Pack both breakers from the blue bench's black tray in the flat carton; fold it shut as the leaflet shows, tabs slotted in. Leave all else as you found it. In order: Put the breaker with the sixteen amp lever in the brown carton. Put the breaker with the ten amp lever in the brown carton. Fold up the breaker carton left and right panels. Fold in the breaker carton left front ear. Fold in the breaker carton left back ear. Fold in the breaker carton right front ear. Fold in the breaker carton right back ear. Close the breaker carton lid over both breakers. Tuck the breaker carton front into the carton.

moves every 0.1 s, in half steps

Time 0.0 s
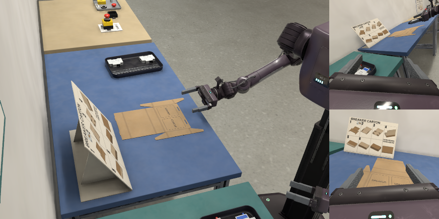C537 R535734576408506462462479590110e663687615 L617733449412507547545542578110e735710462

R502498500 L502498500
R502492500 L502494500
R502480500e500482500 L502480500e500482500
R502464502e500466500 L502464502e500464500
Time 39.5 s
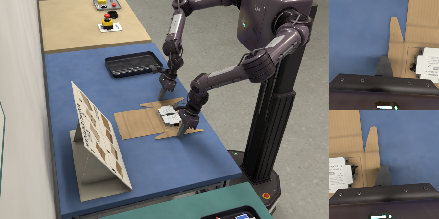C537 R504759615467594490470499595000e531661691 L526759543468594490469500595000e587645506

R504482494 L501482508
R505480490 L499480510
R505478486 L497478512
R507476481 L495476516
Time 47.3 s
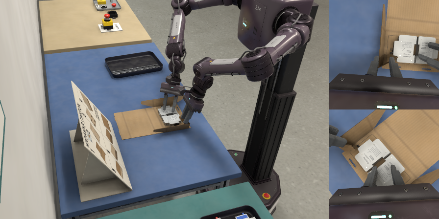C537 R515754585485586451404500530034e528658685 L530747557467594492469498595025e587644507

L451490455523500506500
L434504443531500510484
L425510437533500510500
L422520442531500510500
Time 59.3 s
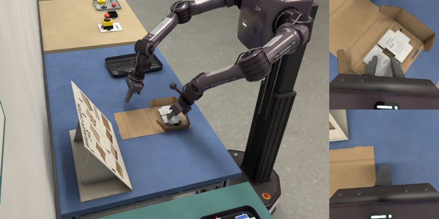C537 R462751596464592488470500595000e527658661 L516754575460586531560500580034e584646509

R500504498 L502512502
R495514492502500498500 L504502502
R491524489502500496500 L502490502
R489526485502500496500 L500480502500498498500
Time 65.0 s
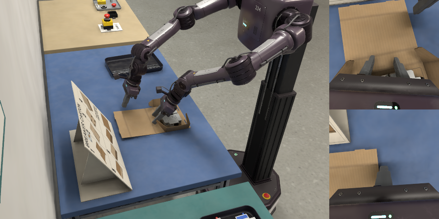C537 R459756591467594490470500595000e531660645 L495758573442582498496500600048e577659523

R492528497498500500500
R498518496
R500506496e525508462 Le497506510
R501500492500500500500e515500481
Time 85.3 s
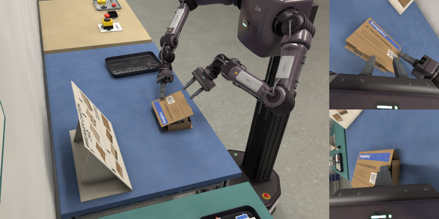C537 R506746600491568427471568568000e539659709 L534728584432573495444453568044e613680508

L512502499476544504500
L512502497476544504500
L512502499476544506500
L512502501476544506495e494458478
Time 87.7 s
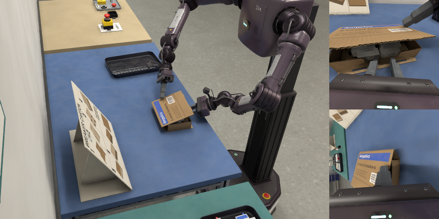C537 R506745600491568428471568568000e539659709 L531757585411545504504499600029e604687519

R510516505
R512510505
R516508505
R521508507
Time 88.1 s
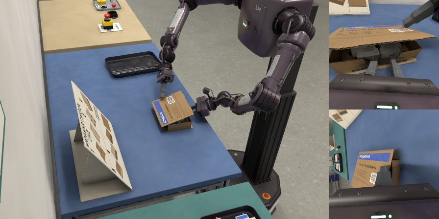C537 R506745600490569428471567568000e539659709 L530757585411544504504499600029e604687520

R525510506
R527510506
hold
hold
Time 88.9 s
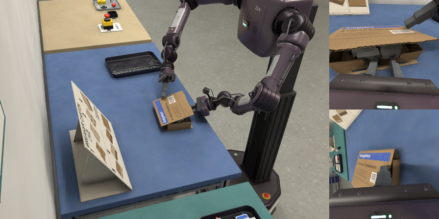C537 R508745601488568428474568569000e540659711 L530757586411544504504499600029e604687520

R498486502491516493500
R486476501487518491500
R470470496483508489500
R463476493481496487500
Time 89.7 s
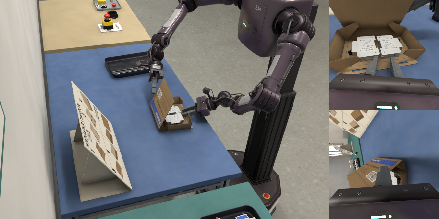C537 R495739599498555417487582555000e539660707 L531757585411545504504499600029e604687520

R463516491500494496500
R463524493502496496500
R469530492504496498500
R475534492506496500500
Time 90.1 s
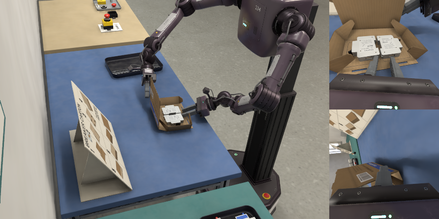C537 R487745597503556418487582556000e535663698 L531757585411545504504499600029e604687520

R483536493508498499500
R490530495506498502500
R496518496504500502500
hold
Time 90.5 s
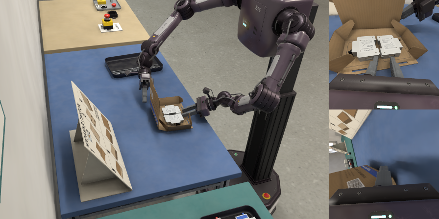C537 R485750596504560420486580559000e533665692 L531757585411544504504499600029e604687520

hold
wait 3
R500500500
R498502498
hold
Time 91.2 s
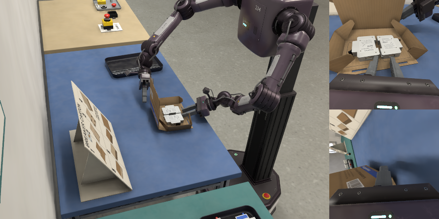C537 R485750596504560420486580559000e533665691 L531757585411544504504499600029e604687520

hold
hold
R510494501
R518490505498500500500
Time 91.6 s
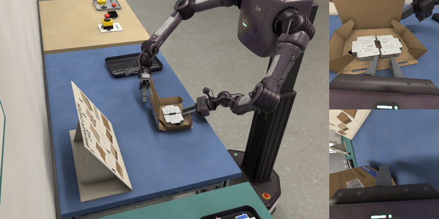C537 R485750596504560420486580559000e533665692 L531757585411544504504499600029e604687520

R520488505496502500500
R520488505496502500500
R524490504496502500500
R526492504494504502500
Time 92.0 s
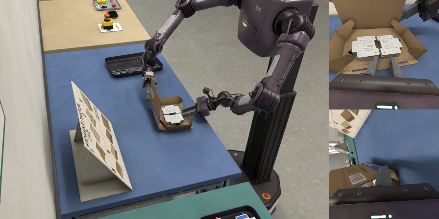C537 R490748598502557418487581557000e535664698 L531757585410544504504499600029e604687520

R528494504494506504500
R530494504498508506500
R532496504503510508500
R532498504509510507500
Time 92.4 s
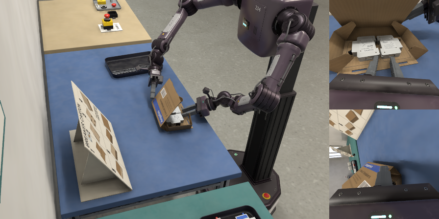C537 R495746599493556417486582556000e539664706 L530757585411544504504499600029e604687520

R534502503513508509500
R536506501517506509500
R534510500517506507500
R528512498512504505500
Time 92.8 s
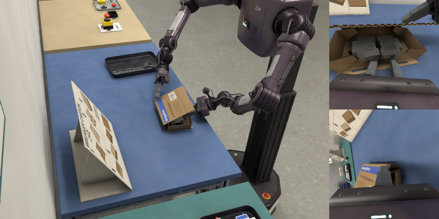C537 R500746600483563424484574565000e541662710 L530757585410544504504499600029e604687520

R522512496
R514508495502500500500
hold
hold
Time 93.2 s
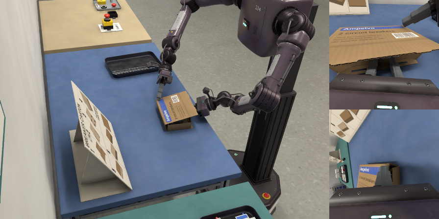C537 R502746600480565426484572567000e542662711 L530757586411544504504499600029e604687520

R512510497502498498500
R516512499504498498500
R518512501
R516512501
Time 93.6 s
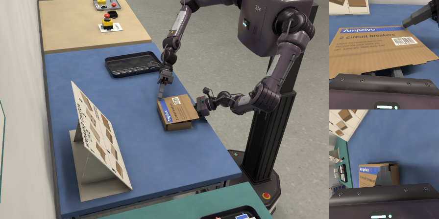C537 R504747601481566427484571568000e542662711 L531757586410544504504499600029e604687520

R514512499
R514514499
R514514499
R514514499504498498500 L508520497499500492500
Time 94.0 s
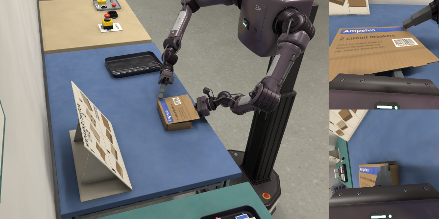C537 R504747601480565427484572568000e543663711 L531757586410544504504499600029e604687520

R512514499
hold
hold
R510514499 L508510497
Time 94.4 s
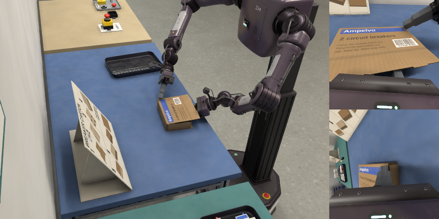C537 R504747601480565427483571568000e542663711 L531757586411545503503499600029e604687520

R508516501 L512502497
L522498496
L536496495
L548496496e531508490
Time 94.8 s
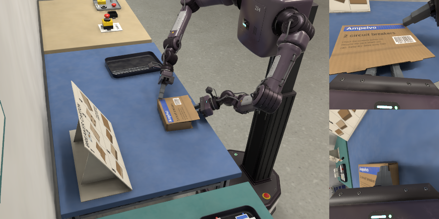C537 R504747601481565427483571568000e543663711 L536757585412547504504499600029e606687518

L556496496500502498500e539508487
L566490493500508496500e548498470
L567480487499514492500e547478452
L555456484497516482500
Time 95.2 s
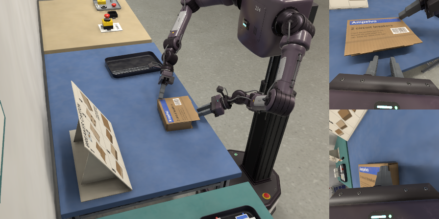C537 R504747601481565427483571568000e543663711 L550753583415552510511499599029e616686512

L533434484496514474505
L505436492498500470500
L486448499500488470500
L478454504500484472510e501480488
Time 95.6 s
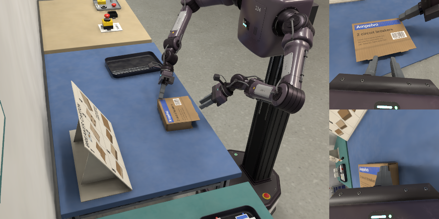C537 R504747601481565427483571568000e543663711 L550740582429570508509498600038e618674501

L480464501500482478500e516502497
L484476501501482484500e523520506
L488482501503484486500e529536518
L488482505505484488500e543558533
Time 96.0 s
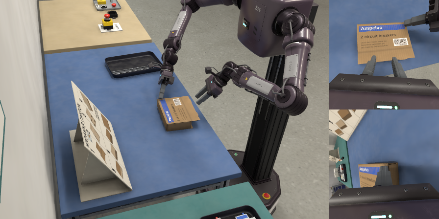C537 R504747601481565427483571568000e543663711 L546735582437578500495496600039e622677503

L488484501507476487503e550578552
L486484499515466489500
L486486499522458494500
L488492501524454498500
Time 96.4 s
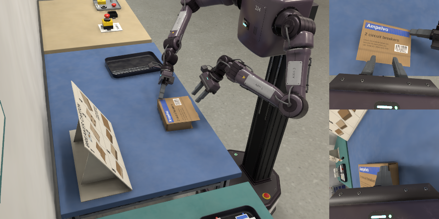C537 R504747601481565427483571568000e543663711 L543732582443582495468484593042e632692515

L488492501526454500504
L490494503526454502500
L490494503526454502500
L490496503526454502500
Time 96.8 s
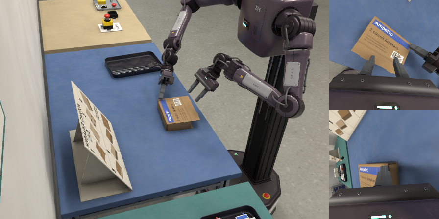C537 R504747601481565427483571568000e543663711 L540731582445583492438466571046e631696520

L492496503526454502505
L490494501524456502500
L490494503526456502500
L492494503526454502500
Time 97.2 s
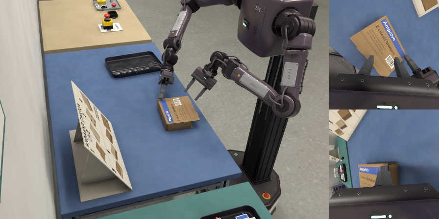C537 R504747601481565427483571568000e543663711 L538730583447584490419454538051e629698524

L492496503526454502504
L492496503526456502500
L494494502524456500500
L494494502524458500500
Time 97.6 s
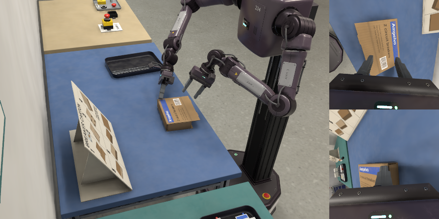C537 R504747601481565427483571568000e543663711 L537729583450586488414450499055e626700527

L492496503520464503500
L496498502514474501500
L498498502508486501505
L500500500504494500500
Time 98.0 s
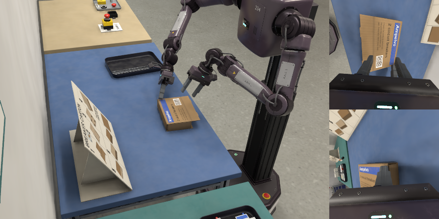C537 R505747601481565427483571568000e543663711 L536729584451587488416450479055e624701530

hold
hold
L502498500500500502505
L502498500500500502497
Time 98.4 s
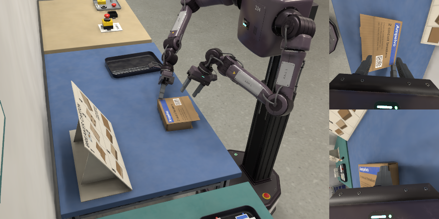C537 R505747601481565427483571568000e543663711 L536729584451586488416450479061e624701530

hold
hold
L502514498500500500507
L502528498
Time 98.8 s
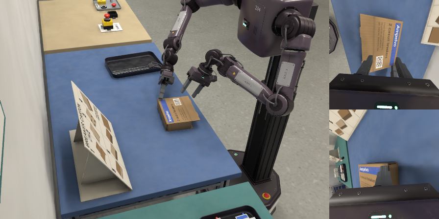C537 R505747601481565427483571568000e543663711 L536731584451587488416450479057e624701530

L502536498
L500538498500502500500
L500540498
L502540498
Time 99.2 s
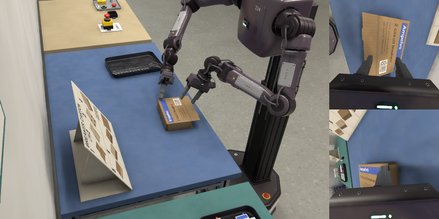C537 R505747601481565427483571568000e543663711 L535740584451587489416450479058e627701530

L502536498
L502528498
L500522500500500500500
L500522498
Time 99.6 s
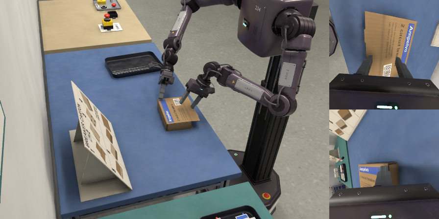C537 R505747601481565427483571568000e543663711 L535746584452587488416450479058e628702530

L500520498
R506512502 L500520498
R504504500510498499500
R502492496518496499500
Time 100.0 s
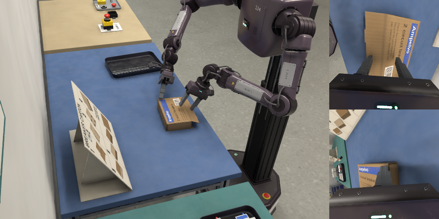C537 R505747601481568429483568571000e542662711 L535749583452587489416450479057e628702531

R495480488526496498500e470476474
R487474481530496500500e459472457 L502504500
R480484467532494500500e453482433
R475500456534494498500 L504504500
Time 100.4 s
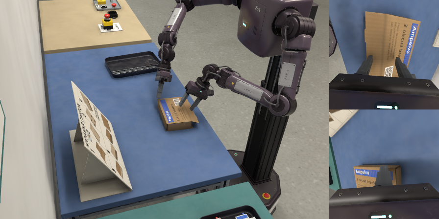C537 R501744595484583446480551584000e534658702 L535749583452587488416450479057e628702531

R472508448534494496500
R476510446534494496500
R488514447534496498500
R500520452532496498500
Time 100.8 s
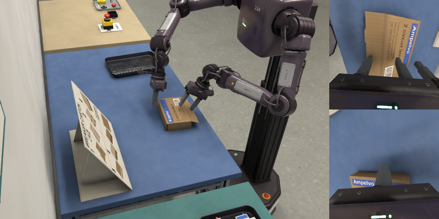C537 R497747585488593465478532592000e526657676 L534749583452587489416450479057e628702531

R515528463528496498500
R526532470522498500500
R527528480514500501500
R521522488510500501500
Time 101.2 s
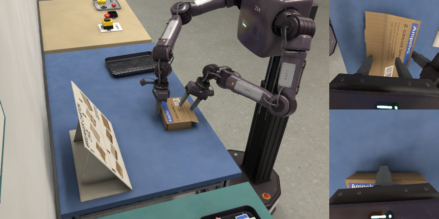C537 R501754578489598482477515596000e527658658 L535749583451587489416450479057e628702531

R518512497
R516502501
hold
R506500502
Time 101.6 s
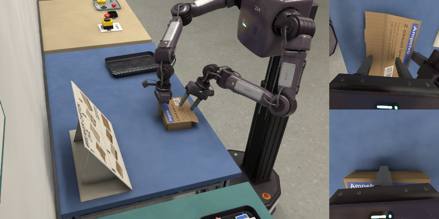C537 R503755577489598483477514596000e528659656 L535749583452587489416450479058e628702531

hold
hold
L500508498e505506512
L498514498
L496516498
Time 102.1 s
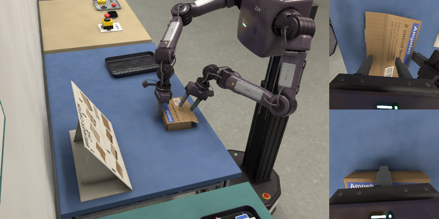C537 R503755577489598483477514596000e528659656 L534750583452587489416450479057e629703532

L494516496
L492516497
L492514497
L492514497
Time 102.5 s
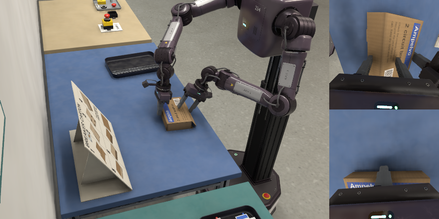C537 R503755577489598483477514596000e528659656 L533752583452587489416450479058e629703534

L490512497
L492504497
L496494498
L496488498
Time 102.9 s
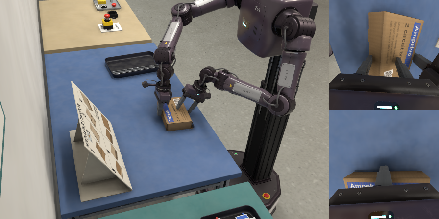C537 R503755577489598483477514596000e528659656 L532753583452587489415451479059e628704535

L494484496
L492482497
L490484497
L486490497
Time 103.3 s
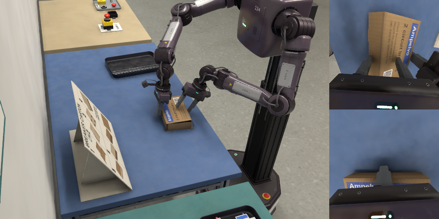C537 R503755577488598483477514596000e528659656 L531750582453587489415451480060e628704535

L484496495
hold
hold
hold
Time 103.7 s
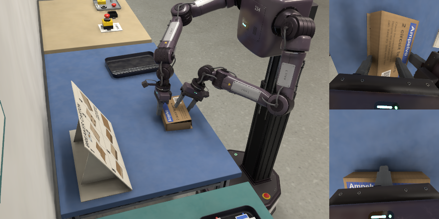C537 R503755577488598483477514596000e528659656 L530750582453587489415451480060e628704536

hold
L496502498
L496508500
L498512500
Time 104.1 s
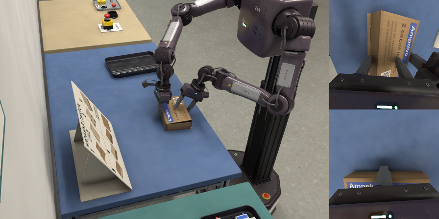C537 R503755577488598483477514596000e528659656 L529751582452587489415451480059e628704536

L496512500
L496510498
L496508498
L496510498
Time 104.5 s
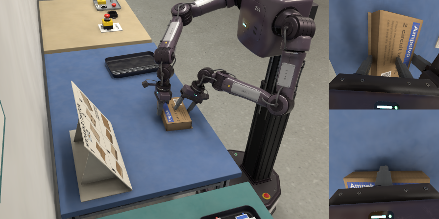C537 R503755577488598483477514596000e528659656 L529753582452587489415451480059e628704536

L496510498
L496510498
L496510498
hold
hold
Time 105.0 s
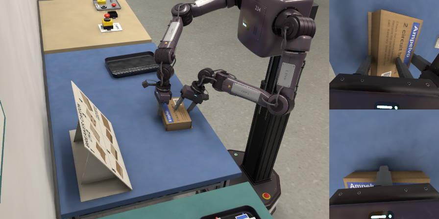C537 R503755577488598483477514596000e528659656 L529754582451587489416450479059e628704536

hold
R498488498 L500504498
R490478497 L504496500
R490456497 L510486503
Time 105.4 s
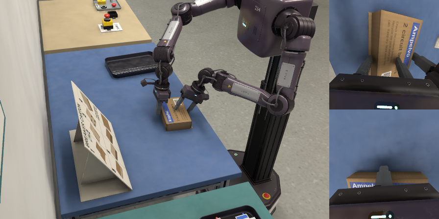C537 R501752577489598483477514596000e528658655 L530753582452587488416450479058e628704535

R498438502500500500514 L516472505
R508428523498500502500 L516452505
R514432551498502506538 L512436497500502500508
R516444575497502508500 L516430475500508496500
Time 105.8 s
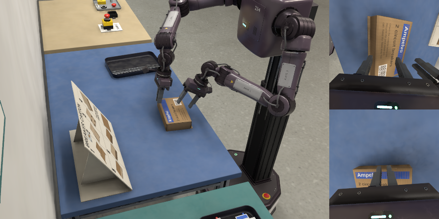C537 R503738584486597482477514596020e525652665 L532742581452587490415450481058e628703533

R517456589497502508540 L524434450501514492519
R517458593495502510533 L531446430501518490500
R521458593495502510540e518474605 L534456415499520488528
R521460589497502510500 L534462415499520488500
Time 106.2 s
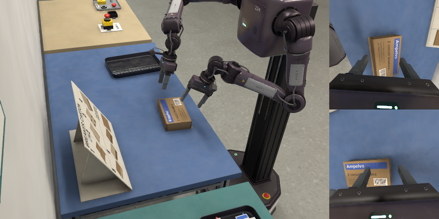C537 R506728604478595478477516596078e526647689 L539730565458591497410458493086e646708549

R518466581497502508519 L532468421499520490509
R515474563496500506500 L524476438499516492500e492504589
R509482539 L515484459500508494500e483502547
R505492516500500502500 L506492477500504498500e487500517
